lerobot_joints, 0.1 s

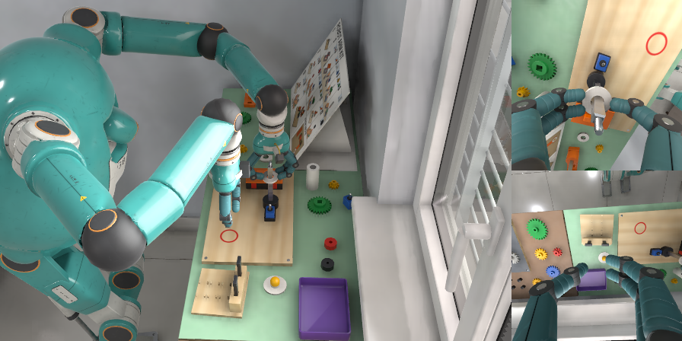R joints 84 85 -49 124 101 -96 -21, 397 -270 262, 0 0 -100, 13 99 0, 25, tips 0 -21 145, 12 21 146, -12 21 146. L joints 93 31 -70 82 -100 88 -102, 504 7 109, -2 -1 -100, -99 -14 2, 31, tips 0 26 129, 12 -22 130, -12 -22 130. Torso joints 437. Base. Camera 414 -1147 1114, 3 76 -65, 100 -7 -3
{"right_j1.pos": 84.0, "right_j2.pos": 85.0, "right_j3.pos": -49.0, "right_j4.pos": 124.1, "right_j5.pos": 101.2, "right_j6.pos": -96.1, "right_j7.pos": -21.3, "right_grip.pos": 20, "right_thumb_x.pos": 0.0, "right_thumb_y.pos": -21.4, "right_thumb_z.pos": 145.4, "right_index_x.pos": 11.5, "right_index_y.pos": 20.8, "right_index_z.pos": 146.2, "right_middle_x.pos": -11.5, "right_middle_y.pos": 20.7, "right_middle_z.pos": 146.4, "left_j1.pos": 92.8, "left_j2.pos": 31.2, "left_j3.pos": -69.9, "left_j4.pos": 82.3, "left_j5.pos": -100.0, "left_j6.pos": 88.4, "left_j7.pos": -102.5, "left_grip.pos": 24, "left_thumb_x.pos": 0.0, "left_thumb_y.pos": 25.8, "left_thumb_z.pos": 129.4, "left_index_x.pos": 11.5, "left_index_y.pos": -22.3, "left_index_z.pos": 130.0, "left_middle_x.pos": -11.5, "left_middle_y.pos": -22.0, "left_middle_z.pos": 129.8, "t1.pos": 437.3, "forward.pos": 0.0, "left.pos": 0.0, "turn_left.pos": 0.0}

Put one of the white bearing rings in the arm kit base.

{"right_j1.pos": 84.0, "right_j2.pos": 85.0, "right_j3.pos": -49.0, "right_j4.pos": 124.1, "right_j5.pos": 101.2, "right_j6.pos": -96.2, "right_j7.pos": -21.3, "right_grip.pos": 20, "right_thumb_x.pos": 0.0, "right_thumb_y.pos": -21.2, "right_thumb_z.pos": 145.3, "right_index_x.pos": 11.5, "right_index_y.pos": 20.6, "right_index_z.pos": 146.2, "right_middle_x.pos": -11.5, "right_middle_y.pos": 20.6, "right_middle_z.pos": 146.0, "left_j1.pos": 91.0, "left_j2.pos": 30.3, "left_j3.pos": -71.2, "left_j4.pos": 80.9, "left_j5.pos": -101.8, "left_j6.pos": 86.2, "left_j7.pos": -103.1, "left_grip.pos": 13, "left_thumb_x.pos": 0.0, "left_thumb_y.pos": 22.9, "left_thumb_z.pos": 128.5, "left_index_x.pos": 11.5, "left_index_y.pos": -20.6, "left_index_z.pos": 129.5, "left_middle_x.pos": -11.5, "left_middle_y.pos": -20.4, "left_middle_z.pos": 129.6, "t1.pos": 437.3, "forward.pos": 0.2, "left.pos": 0.1, "turn_left.pos": 0.0}
